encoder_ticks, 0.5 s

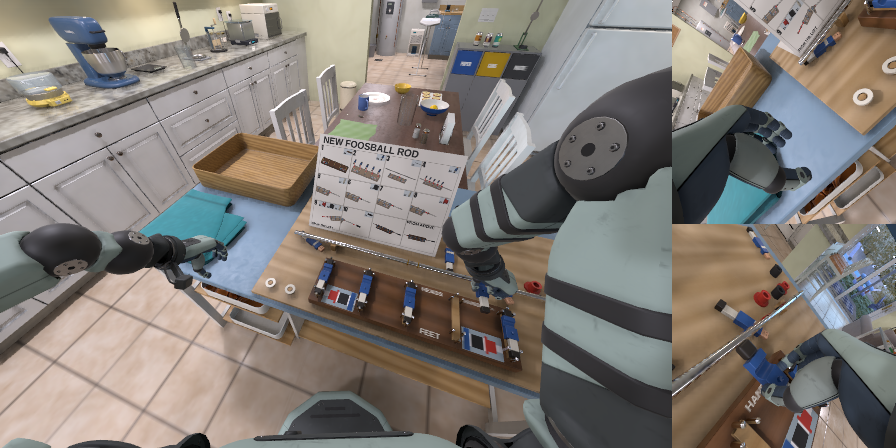R joints 146 -1 -1 127 39 -22 92, 373 -359 912, 4 -2 -100, -26 -96 1, 10, tips 13 23 104, 13 54 105, 6 38 53, -8 36 47. L joints 157 70 27 128 49 3 -59, 437 289 939, -1 0 -100, -94 35 1, 38, tips 12 -14 104, 18 -65 105, 3 -65 105, -10 -65 102. Torso joints 680. Base. Camera 133 0 1412, 68 -2 -73, -2 -100 0
3710,2040,2039,3496,2489,1799,3094,10,13,23,104,13,54,105,6,38,53,-8,36,47,3834,2850,2351,3507,2600,2082,1378,38,12,-14,104,18,-65,105,3,-65,105,-10,-65,102,680,0,0,2048

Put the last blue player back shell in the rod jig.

3759,1986,2186,3608,2479,1742,3301,0,14,38,100,15,39,100,6,38,53,-8,36,47,3831,2848,2352,3506,2598,2082,1378,39,12,-14,105,18,-65,105,3,-65,105,-10,-65,102,680,0,0,2048
